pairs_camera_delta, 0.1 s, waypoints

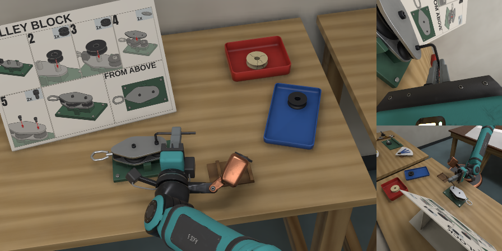R -26 19 1259, 5 -74 67, -7 -67 -74, 4. Base. Camera 1877, -6 -67 -74

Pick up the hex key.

position x=-3 y=+9 z=-7 rotation rx=+0.8 ry=+9.0 rz=+10.1 grip=-4 | base forward=+0 left=+0 turn_left=+0.0
